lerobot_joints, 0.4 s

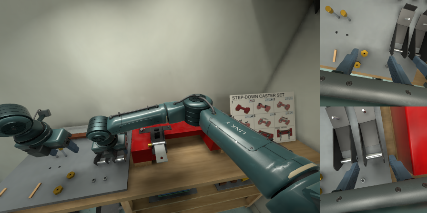R joints 89 0 -97 88 72 -84 94, 456 80 100, 30 -3 -95, -8 -100 0, 66. L joints 94 62 -91 117 79 -80 49, 466 257 164, 30 -3 -95, -10 -99 -1, 66. Torso joints 428. Base. Head -15 31. Camera 116 -24 519, 83 -23 -52, -27 -96 0
{"right_j1.pos": 89.2, "right_j2.pos": 0.3, "right_j3.pos": -97.1, "right_j4.pos": 87.6, "right_j5.pos": 72.1, "right_j6.pos": -83.9, "right_j7.pos": 93.9, "right_grip.pos": 60, "left_j1.pos": 93.8, "left_j2.pos": 62.4, "left_j3.pos": -90.9, "left_j4.pos": 116.6, "left_j5.pos": 79.2, "left_j6.pos": -80.0, "left_j7.pos": 49.4, "left_grip.pos": 60, "t1.pos": 428.0, "forward.pos": 0.0, "left.pos": 0.0, "turn_left.pos": 0.0, "pan.pos": -15.4, "tilt.pos": 31.0}

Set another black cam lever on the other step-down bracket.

{"right_j1.pos": 86.0, "right_j2.pos": -0.4, "right_j3.pos": -99.4, "right_j4.pos": 84.5, "right_j5.pos": 68.9, "right_j6.pos": -81.1, "right_j7.pos": 93.5, "right_grip.pos": 60, "left_j1.pos": 93.8, "left_j2.pos": 62.4, "left_j3.pos": -90.9, "left_j4.pos": 116.6, "left_j5.pos": 79.2, "left_j6.pos": -80.0, "left_j7.pos": 49.4, "left_grip.pos": 60, "t1.pos": 428.0, "forward.pos": 0.0, "left.pos": -0.2, "turn_left.pos": 0.0, "pan.pos": -15.4, "tilt.pos": 31.0}
